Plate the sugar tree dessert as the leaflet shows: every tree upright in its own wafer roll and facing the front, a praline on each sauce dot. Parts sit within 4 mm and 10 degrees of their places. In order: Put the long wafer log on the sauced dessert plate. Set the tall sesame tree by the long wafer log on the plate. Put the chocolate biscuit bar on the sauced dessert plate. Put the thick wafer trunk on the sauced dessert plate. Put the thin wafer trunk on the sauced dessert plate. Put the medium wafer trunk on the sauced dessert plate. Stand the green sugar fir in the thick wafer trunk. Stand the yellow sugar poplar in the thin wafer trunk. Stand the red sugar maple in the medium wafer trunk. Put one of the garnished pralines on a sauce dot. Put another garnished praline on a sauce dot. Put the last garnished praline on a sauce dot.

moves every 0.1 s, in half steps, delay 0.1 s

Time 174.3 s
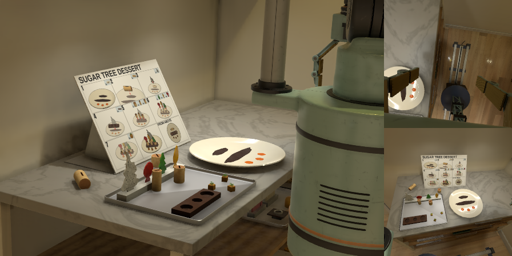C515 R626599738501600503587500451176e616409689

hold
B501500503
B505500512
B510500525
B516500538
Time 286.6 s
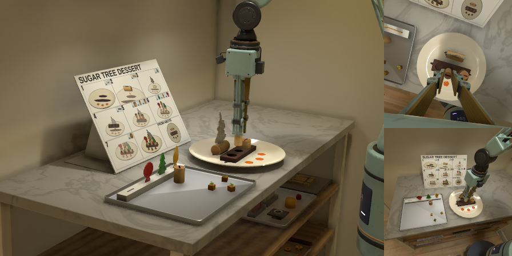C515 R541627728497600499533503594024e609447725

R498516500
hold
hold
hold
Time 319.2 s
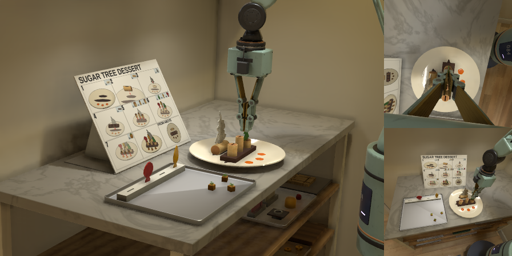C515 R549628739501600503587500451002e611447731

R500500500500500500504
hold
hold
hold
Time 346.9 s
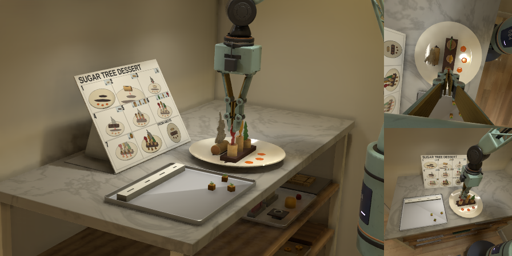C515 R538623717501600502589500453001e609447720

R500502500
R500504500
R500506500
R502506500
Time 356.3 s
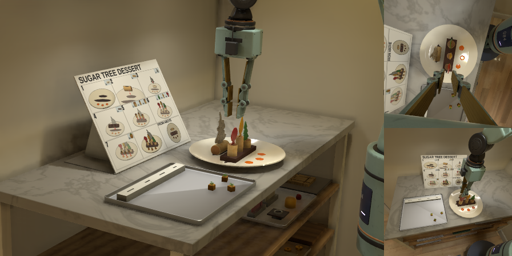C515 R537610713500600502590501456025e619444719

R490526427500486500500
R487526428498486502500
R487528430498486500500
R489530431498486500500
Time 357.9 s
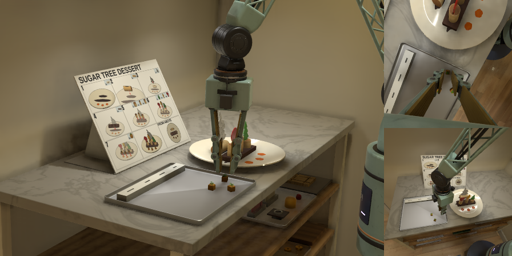C515 R530639671501600504598500479025e591459693

hold
hold
hold
R498506498
R498510498
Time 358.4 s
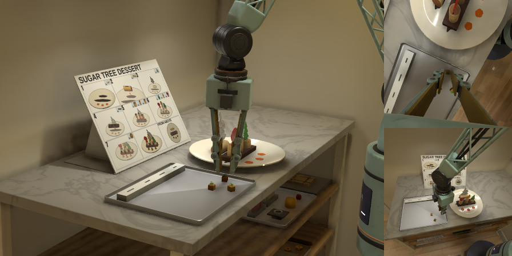C515 R530639671500600503598500479025e591459694

R498512500
R500512500
R500512500500502500500
R500512500
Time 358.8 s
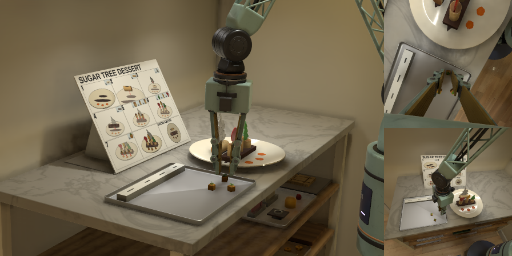C515 R530641671500600503598500479025e589460693

R500510500
R500512500
R500510500
R500506502
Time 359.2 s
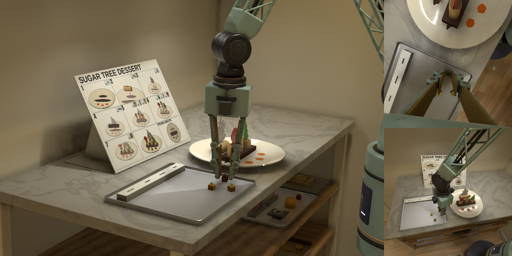C515 R530644671501600503598500478025e587461692

R502504502
hold
hold
hold
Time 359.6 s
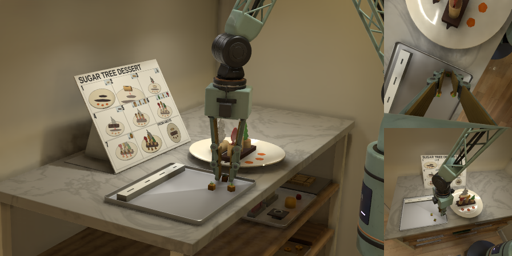C515 R530645671500600503598500478025e587462692

R500500500500500500492
hold
hold
hold
R500500500500500500495
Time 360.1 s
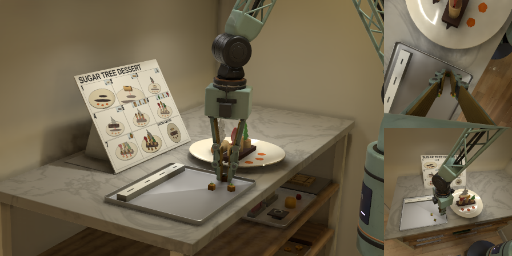C515 R530645671500600503598500478017e587462692

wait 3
R500500500500500500496
hold
hold
R500488500
R500476500
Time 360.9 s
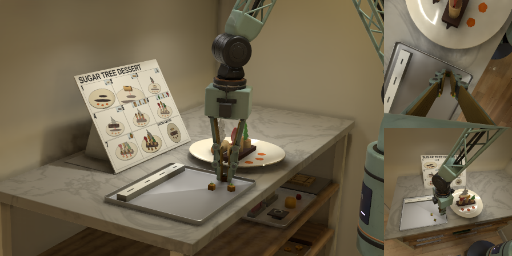C515 R530645671500600503598500478015e587462692

R504462504500496500500
R507458509500490500500
R514466522500480500500
R519482530500472500500
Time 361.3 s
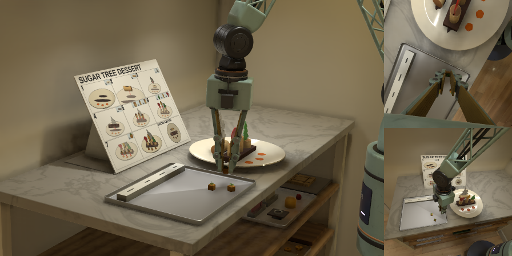C515 R531638672500600503598501482015e593458695

R523494535502470498500
R523496535502470498500
R522498537502468498500
R522500537502468500500
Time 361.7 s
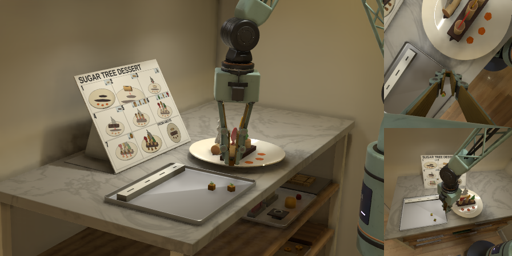C515 R535635680499600503600501504015e597455699

R523498535502470500500
R522496537502470500500
R522496537502468498500
R521498534502468498500
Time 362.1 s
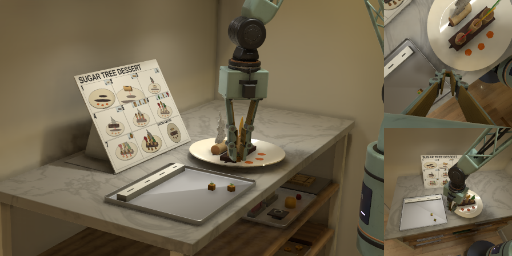C515 R540635688498600502596502527015e601452704

R520498536502470498500
R520498538502470498500
R520498536502468500500
R522500537502468500500
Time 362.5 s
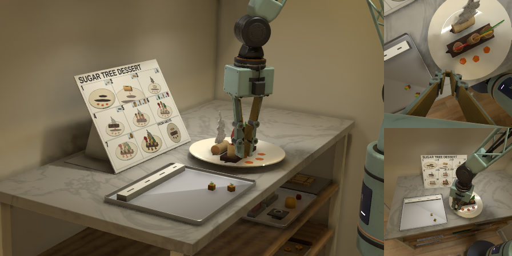C515 R544634696497600502587501549015e603450708

R523500535502470498500
R520498536502470498500
R522498537502470498500
R522498537502468500500
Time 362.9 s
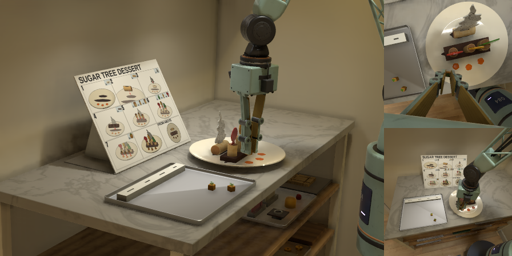C515 R548634704497600501573501569015e606449712

R522498537502468500500
R524500543502470498500
R524502555502476498500
R527506567502484498500
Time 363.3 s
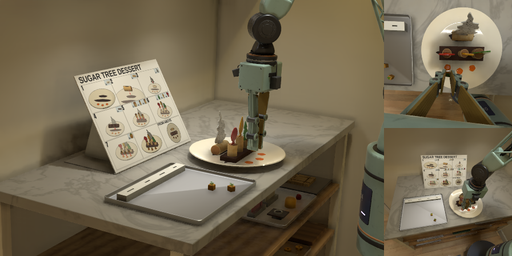C515 R553634712496600500554502584015e610447717

R526506575502492500500
R522508577
R519516564
R515524548
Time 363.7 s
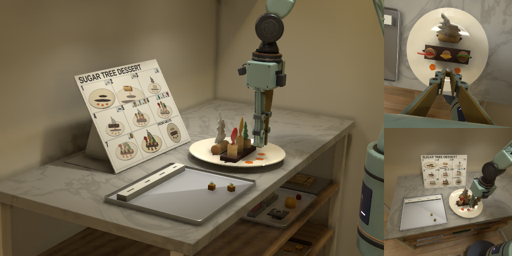C515 R558635728496600498547503588015e611446725

R507528527
R501524510
R498516500
hold
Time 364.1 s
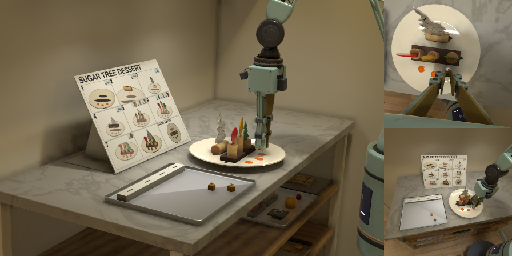C515 R560640734497600500548502588015e606449729

hold
hold
R500500500
hold
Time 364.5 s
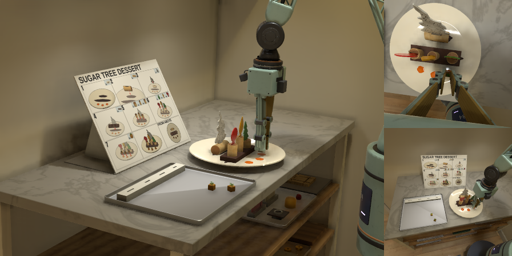C515 R560641734497600501548501588015e605449729

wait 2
R502502498
R502506498
hold
R500504500
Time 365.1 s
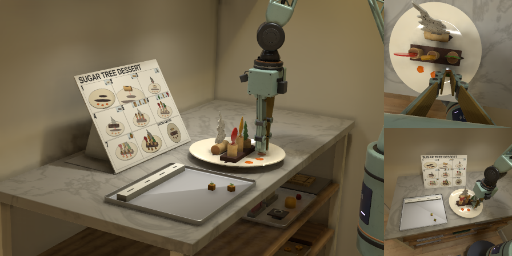C515 R560642734497600501548501588015e605449728

R502504500
R500504500
hold
hold
R500502500
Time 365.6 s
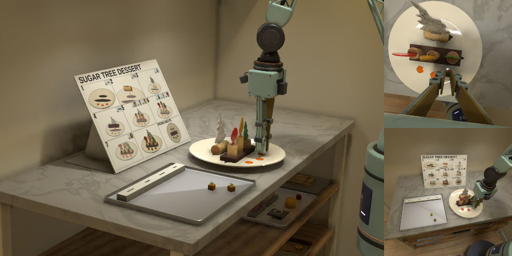C515 R560642734497600501548501588015e604450729

hold
R500502500
R500502500
hold
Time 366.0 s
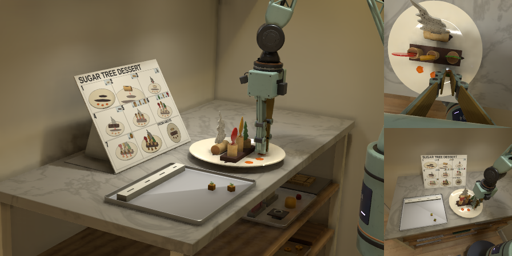C515 R560643734497600501548501588015e603450729

R500502500
hold
R500502500
hold
R500502500
R500500500
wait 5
R500500500500500500514
hold
R500500500500500500510
hold
hold
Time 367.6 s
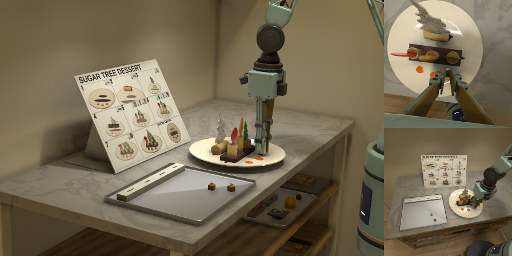C515 R560643734497600501548501588015e603450729

hold
hold
hold
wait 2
R500488500
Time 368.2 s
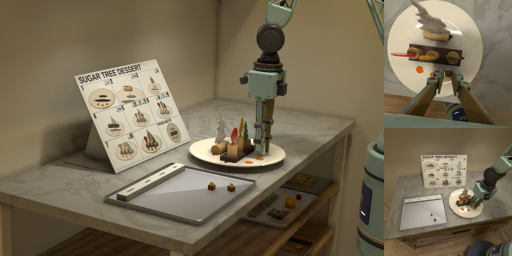C515 R560643734497600501548501588026e603450729

R500476498
R500460498
R497452492
R495458467
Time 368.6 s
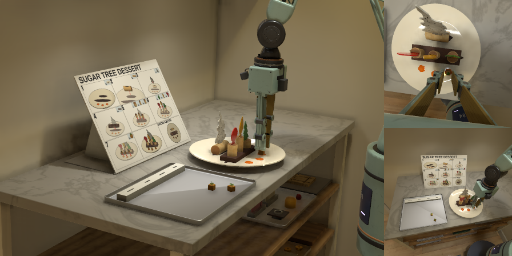C515 R560638734496600501548501588026e609447728

R490476441
R486490426
R484498422500502498500
R476502421498508500500
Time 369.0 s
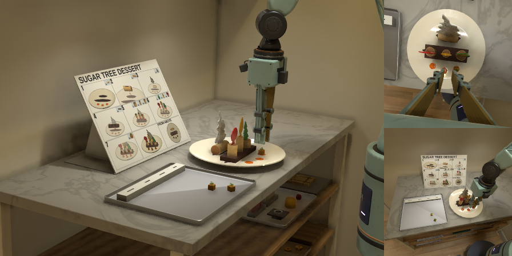C515 R558632723497600502548500588026e615445722

R472502419496514500500
R472502421496516500500
R470504420496516500500
R470504420494516499500
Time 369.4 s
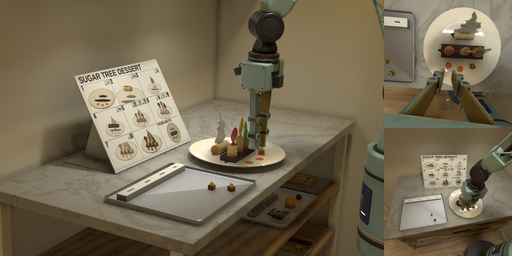C515 R553632706497600504555498583026e611447713

R470502420494518501500
R468504420496518502500
R468504420496516502500
R468504424494516499500
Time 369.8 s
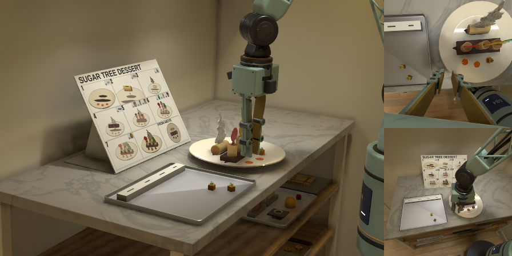C515 R546632690498600504566499575026e606450704

R468502424494518499500
R468502422496516502500
R472502421496516502500
R472504423496516502500
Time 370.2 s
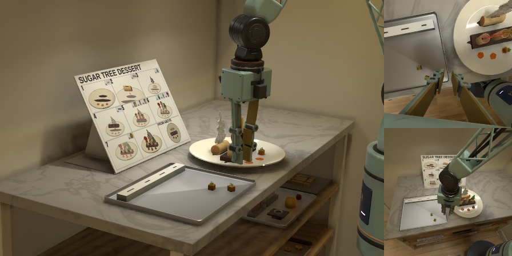C515 R540633674498600504575499566026e602453695

R469506426496516502500
R474516437496514500500
R481528452496508500500
R489530469496504502500
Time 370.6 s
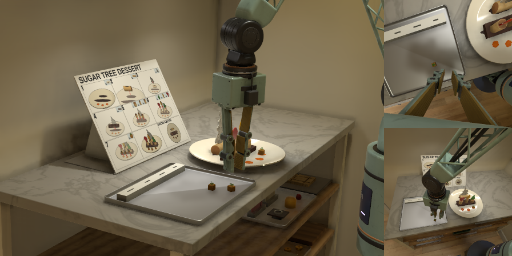C515 R534634658499600504582499557026e597457687

R494524481
R499514494
hold
hold
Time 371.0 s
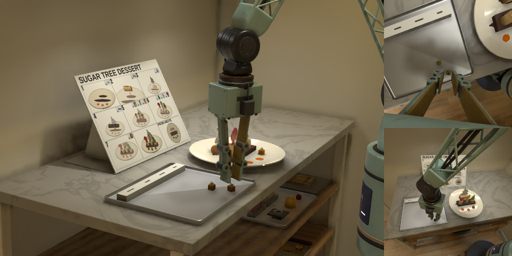C515 R532639654499600503583499556026e593461683

hold
hold
R500502500
R500506500
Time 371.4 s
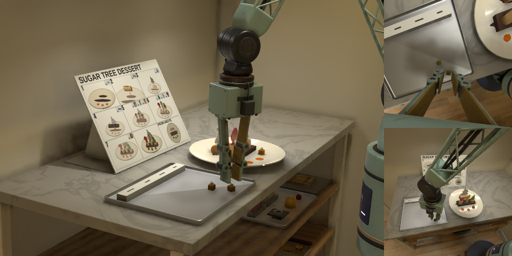C515 R532639654498600502583500556026e593460684

R500510500
R502512500500498500500
R502512500
R502512500
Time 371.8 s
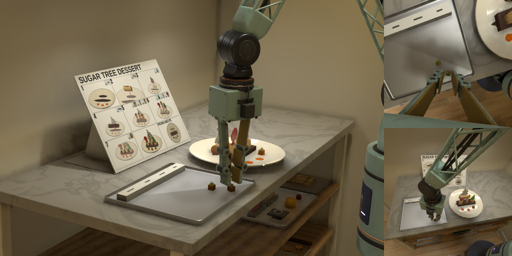C515 R532641654498600502582500557026e592461683

R500510500
R500510500
R502512500
R502510500
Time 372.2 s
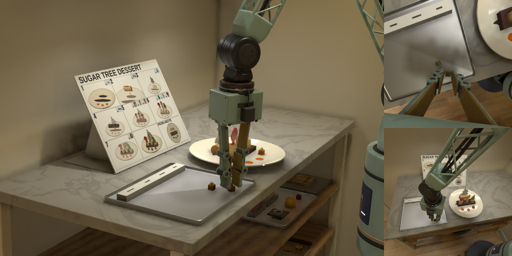C515 R532644654498600502582500557026e590462682

R500506500
hold
R500502500
hold
hold
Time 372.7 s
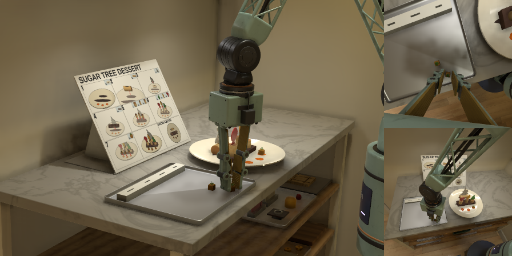C515 R533645654498600502582500557026e589463682

R500500500500500500492
hold
hold
hold
R500500500500500500494
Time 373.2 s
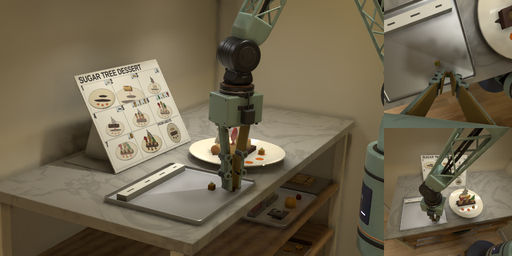C515 R533645654498600502582500557018e589463682

hold
hold
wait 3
R500490500
R500478502
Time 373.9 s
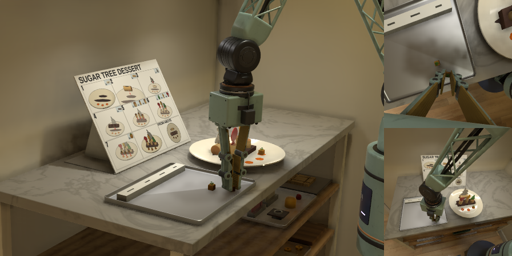C515 R533645654498600502582500557015e589463682

R502462504
R505456511500496500500
R515464534500490500500
R522480559502484498500
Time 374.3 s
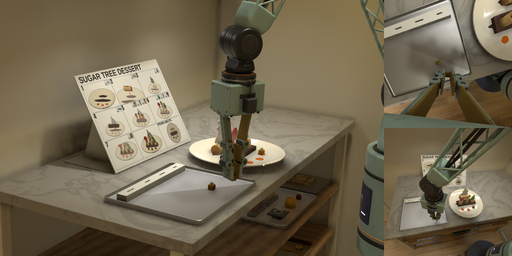C515 R533637656497600502581501558015e594459685

R527492571500482498500
R527496573502482498500
R526500575502482498500
R527500573504480498500
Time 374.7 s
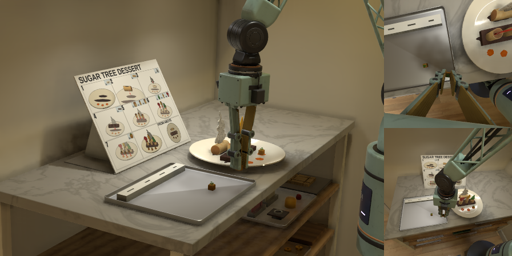C515 R539635671497600501573501569015e599454694

R525500571504480500500
R527498571504482500500
R527498573504482498500
R527496573504480498500
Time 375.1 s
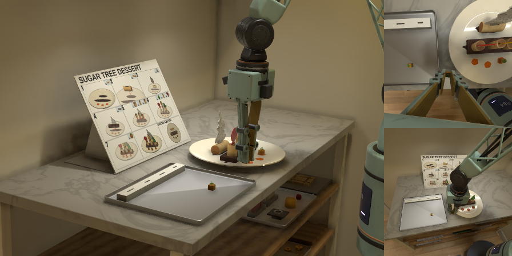C515 R544635687497600500562502578015e603451702

R527496573504480498500
R527498573504482498500
R525502573504486498500
R525504573504490498500
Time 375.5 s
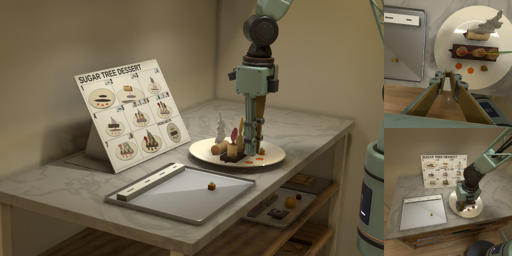C515 R550634702497600500550502586015e607449711

R527506571
R525508567
R522516557
R516524542
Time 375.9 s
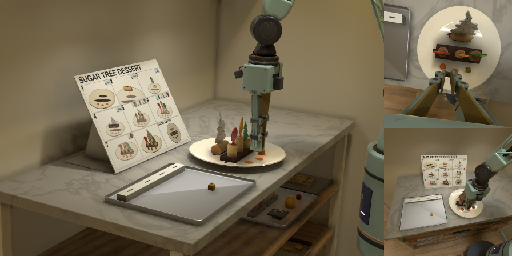C515 R555636717497600499548502588015e609447719

R509528525
R503524510
R500514502
hold
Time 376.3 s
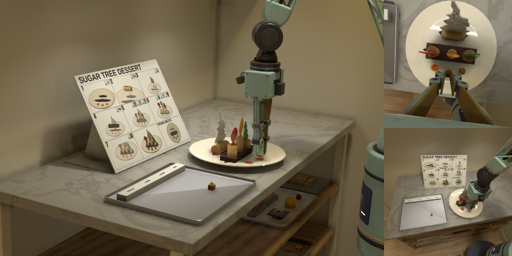C515 R557641722498600501548500588015e604449721

hold
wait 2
R500502502
R500504502
R502506500
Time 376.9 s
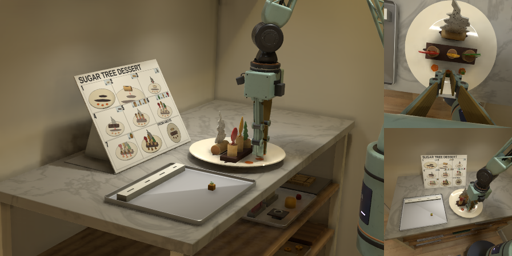C515 R557641722498600501548500588015e603450721

R502506500
R500506500
R500506500
hold
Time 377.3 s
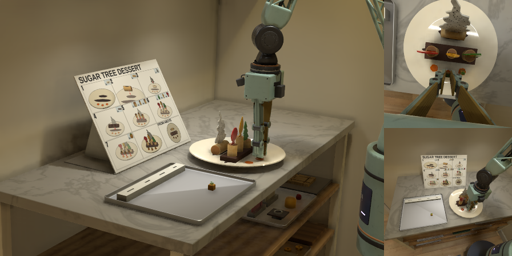C515 R557642722498600501548500588015e602450721

R500502500
hold
R500502500
hold
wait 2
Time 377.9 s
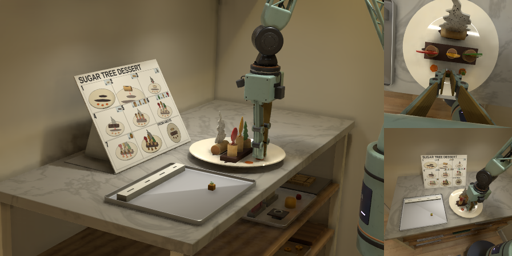C515 R557643722498600501548500588015e601451721

R498502500
hold
R500500500
hold
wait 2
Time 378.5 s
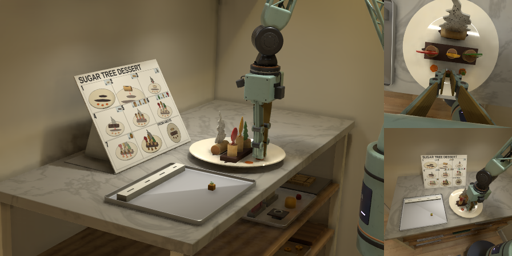C515 R557643722498600501548500588015e601451721

hold
hold
R500500500500500500514
hold
R500500500500500500510
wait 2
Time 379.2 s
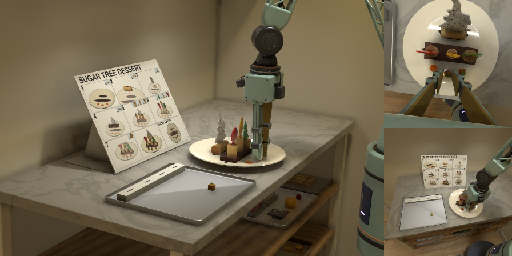C515 R557643722498600501548500588030e601451721

hold
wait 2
R500490500
R500476500
R500458498
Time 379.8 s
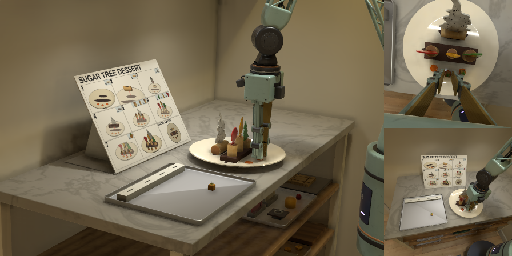C515 R557643722498600501548500588026e602450721

R499450494
R491460471
R478480443
R469494428
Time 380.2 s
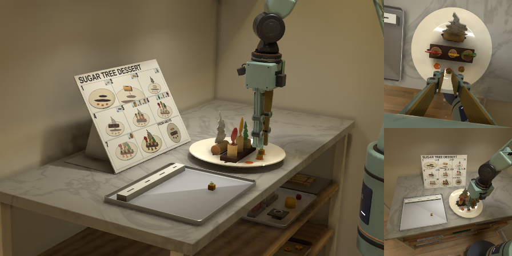C515 R557633719497600501548500588026e612446720

R465498426
R461500426
R457502427
R453502429496500502500
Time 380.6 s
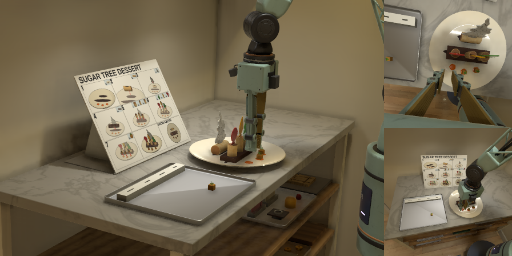C515 R549632704498600503548498588026e609448711

R453502429
R455502427
R455502429
R457502429
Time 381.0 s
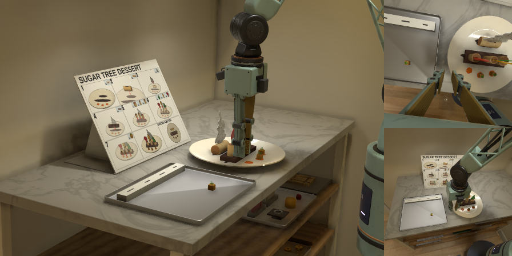C515 R539632689498600503548498588026e602451703

R457502429
R455504427
R455502427
R455502427496502502500
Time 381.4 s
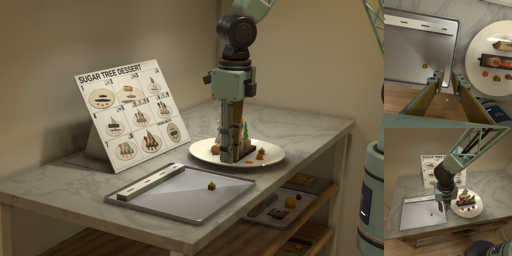C515 R530632674498600503548498588026e597456695

R457502431
R464514440
R475524453
R485530470
